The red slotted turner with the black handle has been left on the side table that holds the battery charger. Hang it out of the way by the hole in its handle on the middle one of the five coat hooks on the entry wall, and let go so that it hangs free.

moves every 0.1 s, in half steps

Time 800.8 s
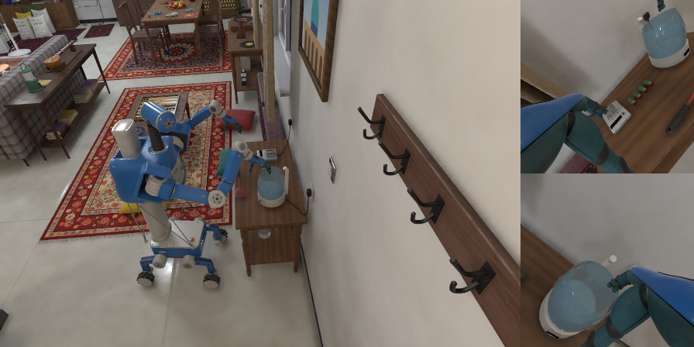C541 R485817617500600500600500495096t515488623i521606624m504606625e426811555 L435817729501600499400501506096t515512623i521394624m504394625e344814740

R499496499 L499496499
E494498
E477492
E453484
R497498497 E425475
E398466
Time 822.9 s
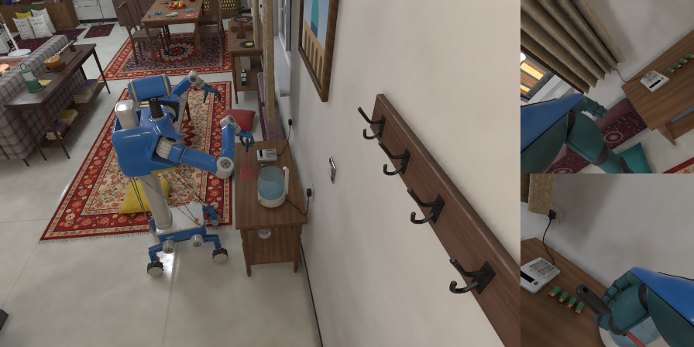C541 R467803670500599512600500497018t514529624i520561625m503562626e437782590 L396786789501600500402501478096t515512623i521394624m504394625e304785775

R572416446513522499500e518394414
R574402436515526500500e508382412
R575382425516532498500e495368407
R568368416517538496500e480362412 Le502494505
R557358411516542494500e467364419
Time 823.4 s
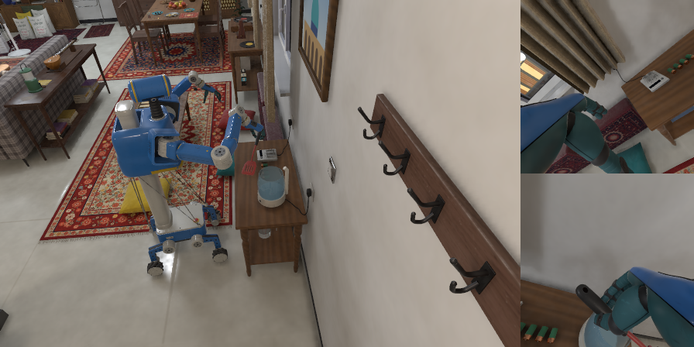C541 R487774651508596525595500470018t514529624i520561625m503562626e439750573 L396786789501600500402501478096t515512623i521394624m504394625e304786775

R545356408516544494500e455370427
R529362410514542493500e446384436
R518364410512542492500e440396442
R506370412512538492500e435408447
R496378416510536491500e433422453
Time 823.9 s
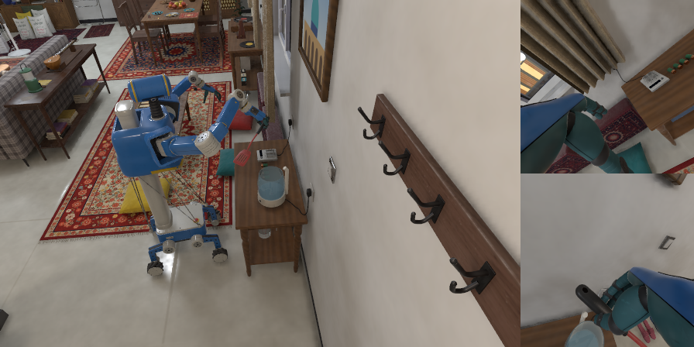C541 R494738627525591532578501437018t514529624i520561625m503562626e427719561 L396786789501600500402501478096t515512623i521394624m504394625e304785775

R489386417508534490500e433434457
R481392421508532492500e434446460
R477402425508528492500e436456460
R473414430506524492500e439466459
R469422433506522492500e441474460
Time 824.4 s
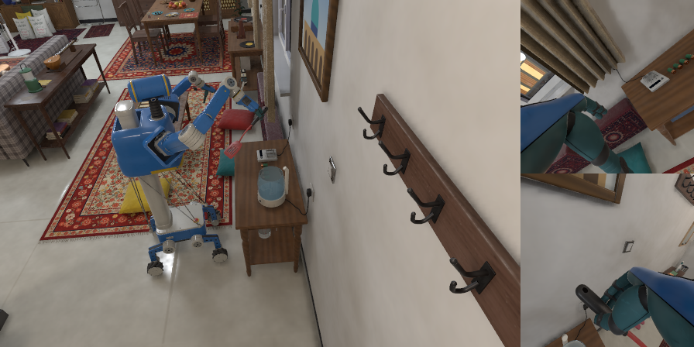C541 R490714609539587531561501421018t514529624i520561625m503562626e413704554 L396786789501600500402501478096t515512623i521394624m504394625e304785775

R467432439505520493500e446484462
R468440446503516493500i501483494m501489494e452492465
R472452454502512494500e457496467
R474462463502510494500e463500469
R477470471502508496500e468506472
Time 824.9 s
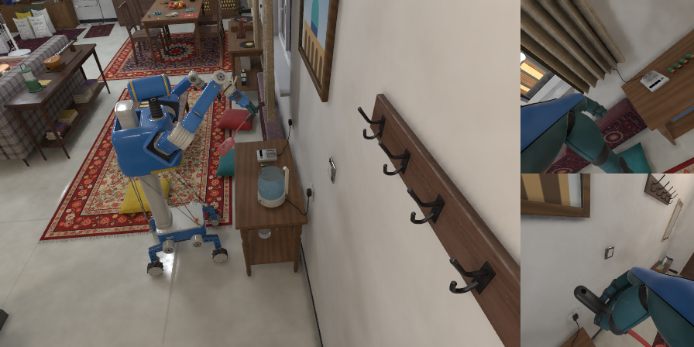C541 R483699593549583528549501413018t514529624i522561625m504562625e402699549 L395786789501600500402501478096t515512623i521394624m504394625e304785775

R482478480e475508477
R488486488501502498500
R493494497
hold
hold
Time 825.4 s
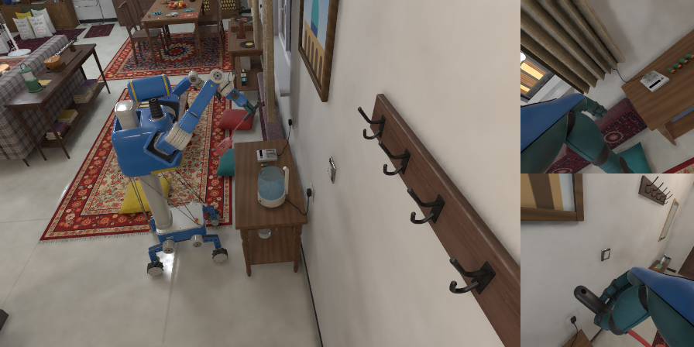C541 R481697591550582528548501412018t514529624i522561625m504562625e400698548 L396786789501600500402501478096t515512623i521394624m504394625e304785775

Rt504529489i498484494
hold
hold
R497498503
hold
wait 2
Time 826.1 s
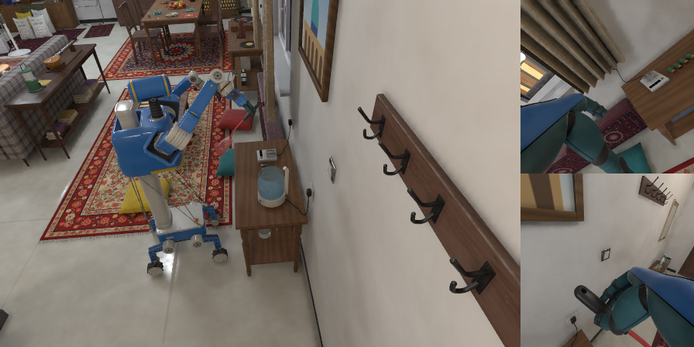C541 R481696591550582528548501412018t514529624i522561625m504562625e400698548 L396786789501600500402501478096t515512623i521394624m504394625e304785775

B500498499
Rt505529489 B500492498
B500485497
B500478495
B500471492
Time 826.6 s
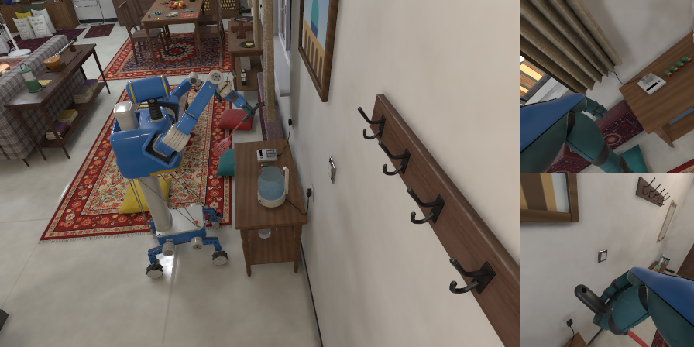C541 R480695583551582527547500412018t515529624i522561625m504562625e400699541 L397786782501600499402501479096t515512623i521394624m504394625e307785769

R509506489 B500464490
B500458490
B500452489
B500446488
B500442487
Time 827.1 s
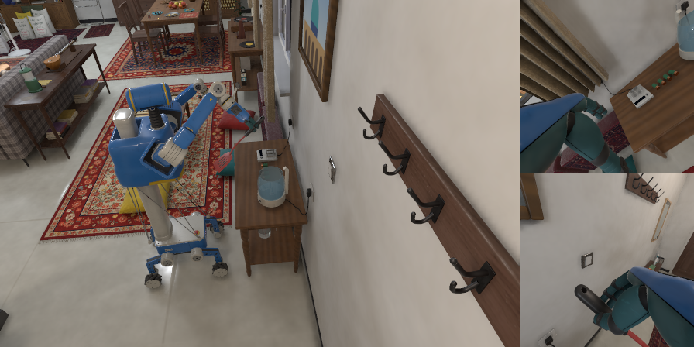C541 R485697553551582525543501410018t515529624i522561625m504561625e400700514 L411787755500600499401500484096t515512623i521394624m504394625e317784748

B499437485
B499433483
B499430482
B500429482
B500428482
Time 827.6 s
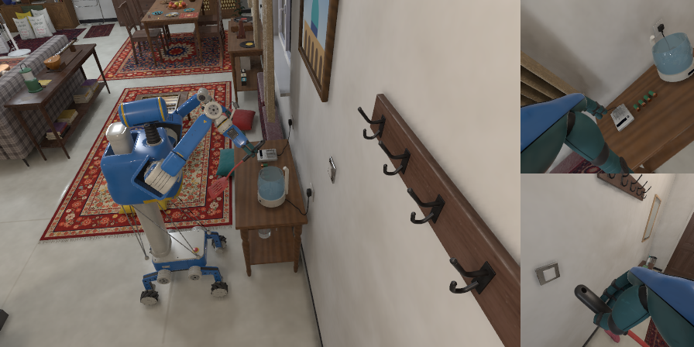C541 R486697505553582522537501407018t515529624i522561625m504561625e398700474 L424786713501600500401501490096t515512623i521394624m504394625e331784713

B499426482
B499426482
B499427482
B499428482
B499430483
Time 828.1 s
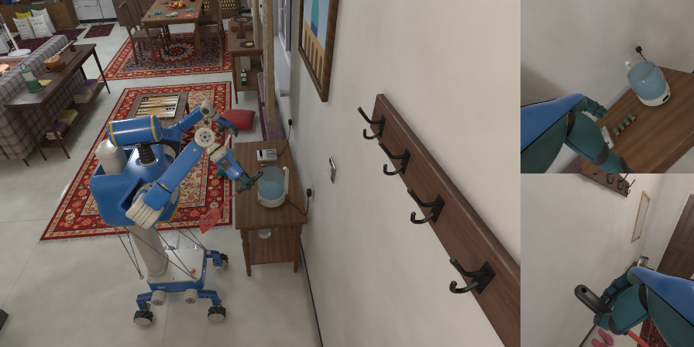C541 R483697457554582518531501405018t515529624i522561625m504561625e394700432 L436786668501600500400501496096t515512623i521394624m504394625e343784675

B500433484
B500436484
B500441485
B499445486
B499451488
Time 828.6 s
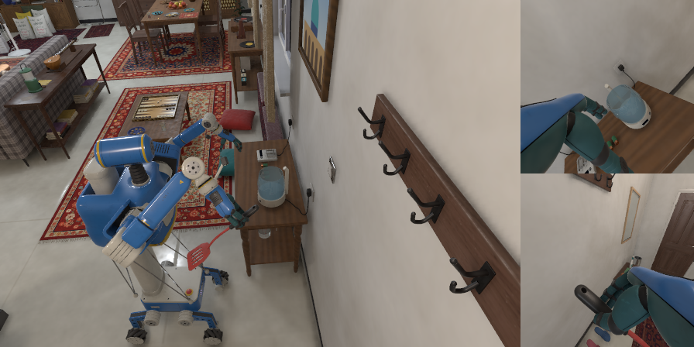C541 R479697417555582516525501403018t515529624i522561625m504561625e389700396 L443786630501600500400501502096t515512623i521394624m504394625e351784641

B500457489
B500463491
B500469493
B500477494
B500483495
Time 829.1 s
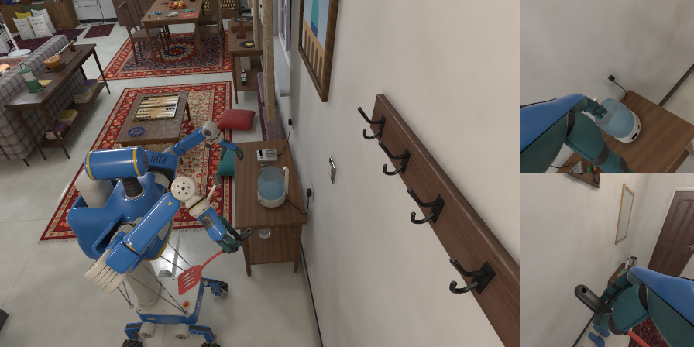C541 R476697396556582514522501403018t515529624i522561625m504561625e385700376 L446786610501600500400501505096t515512623i521394624m504394625e355785622

B500490498
B502496499
B509497498
B520494496
B531489494
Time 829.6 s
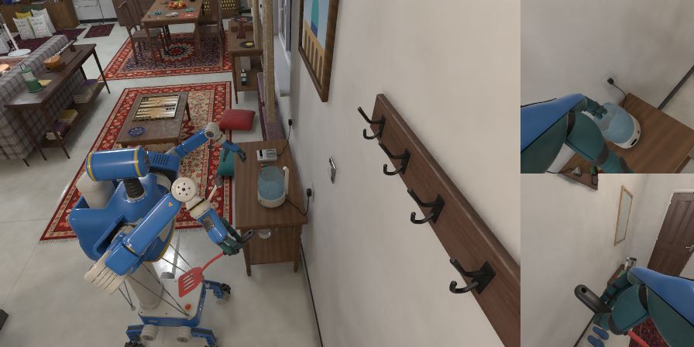C541 R479695393556582513521500402018t515529624i522561625m504561625e387700372 L452786607501600499400501506096t515512623i521394624m504394625e360785618

B542485492
B551482490
Rt505529489i498483493m501489495 B556480488
B560478487
B561478487
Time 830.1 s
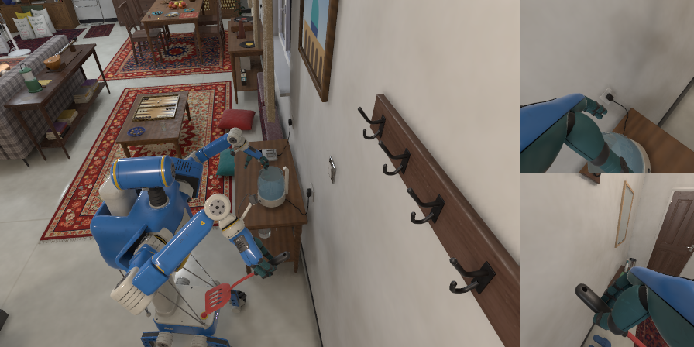C541 R504697374556582511517501402018t516529624i520561625m505561625e409700359 L486786589501600499401501510096t515512623i521394624m504394625e392784606

B560479488
B557480488
B549483489
R490494502 B542486491
B532489494
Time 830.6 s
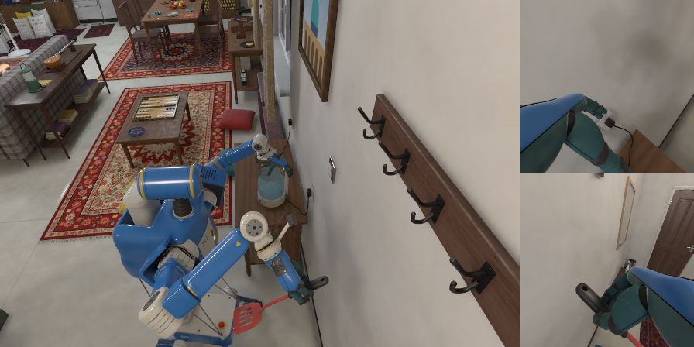C541 R527697357556582509513501401018t516529624i520561625m505561625e431700345 L516786573500600500401500514096t515512623i521394624m504394625e424784593

B520493496
B509497498
hold
Rt503529489m500491496
hold
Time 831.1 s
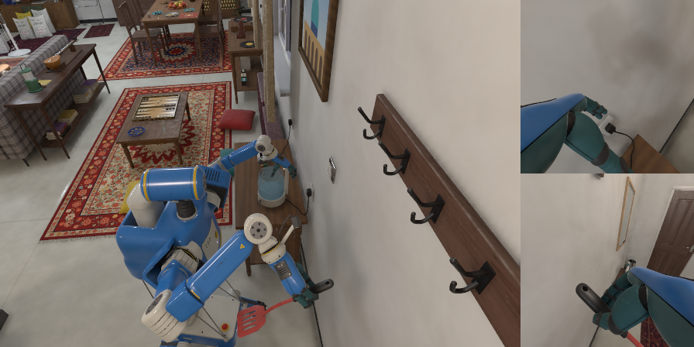C541 R528696355557582508513501401018t516529624i520561625m504561625e435700342 L519786571501600499401501514096t515512623i521394624m504394625e430785590

hold
hold
hold
hold
hold
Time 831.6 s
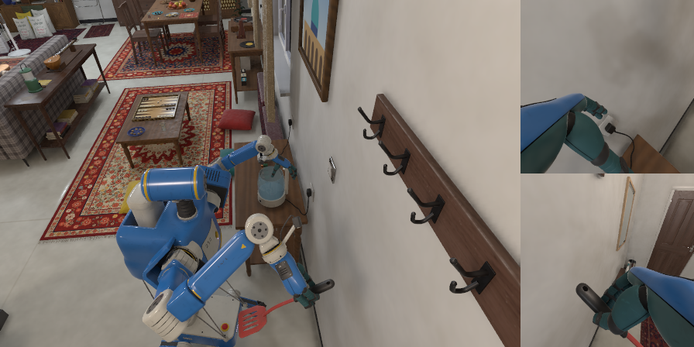C541 R528697355557582508513501401018t516529624i520561625m504561625e435700342 L520786571501600499401501514096t515512623i521394624m504394625e430784590

hold
Rt502529489
E508495
E530481
E562461
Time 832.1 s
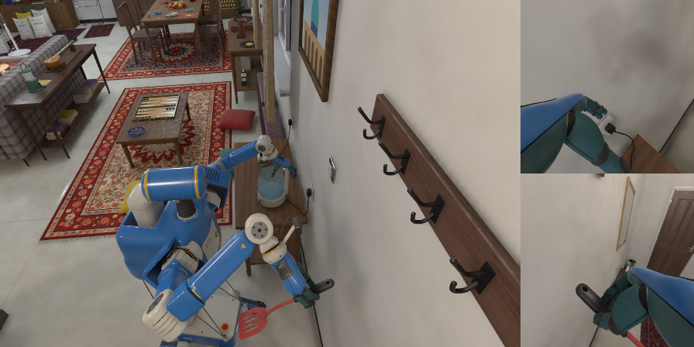C541 R529697355557582508513501401018t515529624i520561625m504561625e435700342 L520786571501600499401501514096t515512623i521394624m504394625e430784590

E596440
E622423
E635414
E635414
E618425
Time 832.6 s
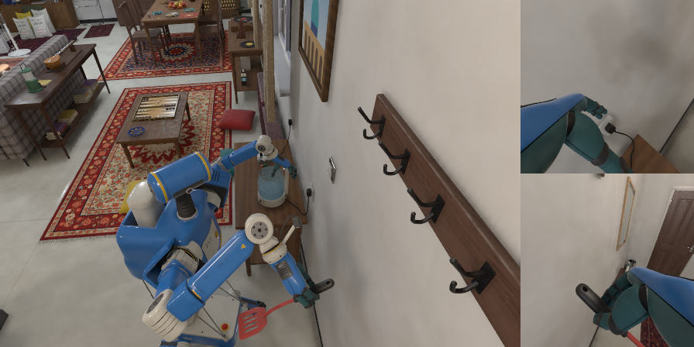C541 R529697355557582508513501401018t515529624i520561625m504561625e435700342 L520786571501600499401501514096t515512623i521394624m504394625e430784590

E590443
E554466
hold
hold
hold
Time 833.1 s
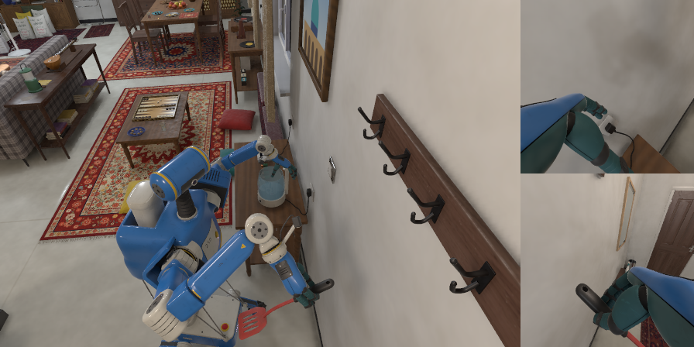C541 R528697355557582508513501401018t515529624i520561625m504561625e435700342 L520786571501600499401501514096t515512623i521394624m504394625e430784590

hold
hold
Rt501529489
hold
R497494499 L497492499
R497486499e500490500 L497486499e500490500
